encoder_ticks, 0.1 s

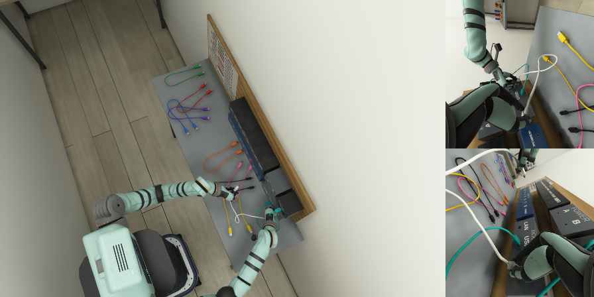R joints 70 23 -43 52 84 -51 -34, 691 -42 972, 44 2 -90, 36 91 19, 2, tips 9 25 105, 15 41 105, 5 38 53. L joints 39 13 -8 109 52 -97 -26, 569 125 1027, 67 25 -70, -35 94 0, 2, tips 14 -28 104, 14 -48 106, 5 -38 53. Torso joints 280. Base. Camera 332 -170 2576, 17 31 -94, 90 -43 2
2842,2313,1562,2641,3005,1469,1665,2,9,25,105,15,41,105,5,38,53,2491,2193,1952,3289,2639,939,1757,2,14,-28,104,14,-48,106,5,-38,53,280,0,0,2048

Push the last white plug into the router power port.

2837,2318,1562,2651,3002,1472,1665,0,17,63,86,21,12,86,5,38,53,2492,2193,1952,3284,2638,942,1755,0,15,-40,101,15,-36,101,5,-37,53,280,0,0,2048
